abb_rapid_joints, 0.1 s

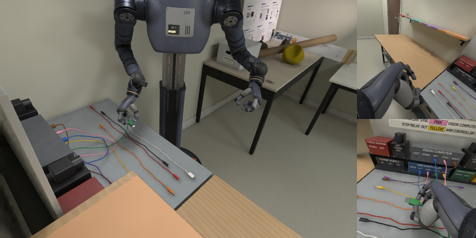R joints -46 13 -14 127 -42 -50 106, 283 -223 149, 42 27 -87, 53 -85 0, 5, tips 18 32 106, 18 60 108, 7 45 63, -10 42 56, -22 42 51. L joints -39 26 22 133 64 -45 28, 358 253 294, 24 -73 -65, -95 -31 0, 13, tips 17 -27 107, 17 -67 108, 6 -44 74, -10 -40 66, -21 -39 60. Torso joints 882. Base. Camera 1105 -101 786, -80 10 -59, 8 99 6
T_ROB_R: MoveAbsJ [-46.3,12.8,-14.1,127.4,-41.9,-50.4,105.6], vmax, fine, tool0;
T_ROB_R: g_MoveTo 5.3;
T_ROB_R: Set_thumb [17.5,32.3,106.3];
T_ROB_R: Set_index [18.0,60.2,107.9];
T_ROB_R: Set_middle [6.6,45.2,63.0];
T_ROB_R: Set_ring [-10.0,42.2,56.2];
T_ROB_R: Set_little [-21.7,41.8,50.6];
T_ROB_L: MoveAbsJ [-39.1,26.3,21.7,132.6,63.8,-45.0,27.6], vmax, fine, tool0;
T_ROB_L: g_MoveTo 13.1;
T_ROB_L: Set_thumb [16.8,-27.2,106.6];
T_ROB_L: Set_index [17.2,-66.8,107.9];
T_ROB_L: Set_middle [6.5,-43.7,74.5];
T_ROB_L: Set_ring [-9.9,-39.7,66.5];
T_ROB_L: Set_little [-21.4,-39.0,59.9];
Set_torso [881.7];
Set_base [0.0,0.0,0.0];

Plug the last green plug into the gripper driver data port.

T_ROB_R: MoveAbsJ [-48.2,13.1,-12.4,127.9,-43.4,-52.4,111.1], vmax, fine, tool0;
T_ROB_R: g_MoveTo 0.0;
T_ROB_R: Set_thumb [17.6,38.1,103.3];
T_ROB_R: Set_index [19.2,53.0,104.5];
T_ROB_R: Set_middle [6.6,44.4,62.6];
T_ROB_R: Set_ring [-10.1,42.4,56.0];
T_ROB_R: Set_little [-21.3,41.8,50.5];
T_ROB_L: MoveAbsJ [-39.1,26.3,21.6,132.5,63.6,-44.9,27.6], vmax, fine, tool0;
T_ROB_L: g_MoveTo 13.3;
T_ROB_L: Set_index [17.2,-67.0,107.9];
T_ROB_L: Set_middle [6.5,-43.8,74.6];
T_ROB_L: Set_ring [-9.9,-39.7,66.6];
T_ROB_L: Set_little [-21.3,-39.0,60.0];
Set_base [-0.2,0.0,0.0];
